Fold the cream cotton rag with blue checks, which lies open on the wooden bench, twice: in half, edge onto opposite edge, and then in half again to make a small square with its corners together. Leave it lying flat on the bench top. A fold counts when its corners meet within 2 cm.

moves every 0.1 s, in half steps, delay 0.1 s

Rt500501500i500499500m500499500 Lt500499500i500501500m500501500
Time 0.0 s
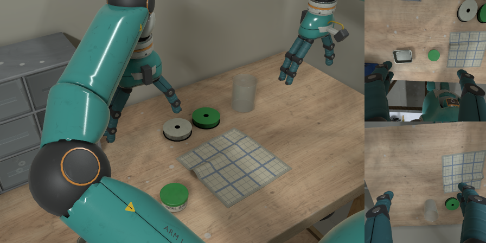C537 R575620458499600500415499447126t500425646i512574647m488574647e643585434 L479613399499600500585501553126t500575645i512426647m488426647e468580331

R497502498500490500500t500509500i500491500m500491500 L503502502500490500500t500491500i500509500m500509500
R492506497500476500500t500512500i500488500m500488500 L508506506500476500500t500488500i500512500m500512500
R488510497500466500500t500511500i500489500m500489500 L515512510500466500500t500489500i500511500m500511500
R483514496500464500500t500508499i500490499m500490499 L520516514500464500500t500492500i500511500m500511500
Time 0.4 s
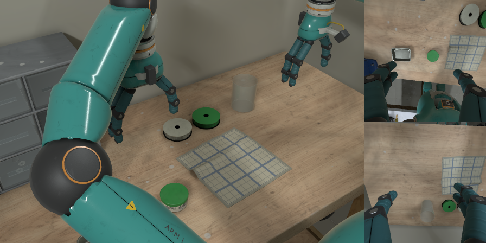C537 R574621457499600500422499438111t500435646i512564647m488564647e643585434 L481613400499600500578501562112t500565646i512436647m488436647e468580331

R480516494500464500500t500507500i500489500m500489500 L523520516500464500500t500493500i500511500m500511500
R477520491500464500500t500506500i500489500m500489500 L526524518500464500500t500494500i500511500m500511500
R475524490500464500500t500506500i500488500m500488500 L530528520500464500500t500494500i500511500m500511500
R474530489500464500500t500507500i500489500m500489500 L531534522501464498500t500494500i500511500m500511500
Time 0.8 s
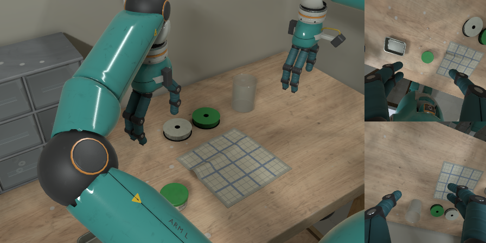C537 R570625456500600500442500419091t500443646i512551647m488551647e640586436 L486618403499600499558501581091t500557646i512449647m488449647e469580334

R471534490500464500500t500508500i500489500m500489500 L533540523501464498500t500493500i500511500m500511500e504508522
R471538490500464500500t500508500i500488500m500488500 L535544524500464500500t500492500i500511500m500511500e504510527
R469542488500464500500t500509500i500488500m500488500 L536548525500464500500t500491500i500512500m500512500
R469544488500464500500t500509500i500488500m500488500 L538552526500464500500t500491500i500512500m500512500e503516531
